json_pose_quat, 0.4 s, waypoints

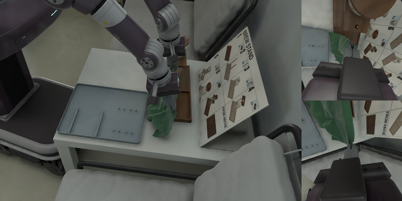R 652 -63 177, 36 13 -93, 89 25 38, 2. L 603 118 190, 16 21 -96, 95 24 21, 5. Base. Camera 743 -652 844, -18 65 -74, 94 34 6
{"right": {"position": [0.652, -0.063, 0.177], "rotation": [0.104, 0.592, 0.782, 0.162], "gripper": 0.002}, "left": {"position": [0.603, 0.118, 0.190], "rotation": [0.000, -0.602, -0.787, -0.134], "gripper": 0.005}, "base": [0.000, 0.000, 0.000]}

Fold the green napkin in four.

{"right": {"position": [0.670, -0.056, 0.157], "rotation": [0.107, 0.592, 0.782, 0.164], "gripper": 0.000}, "left": {"position": [0.617, 0.123, 0.170], "rotation": [-0.001, -0.602, -0.787, -0.136], "gripper": 0.000}}
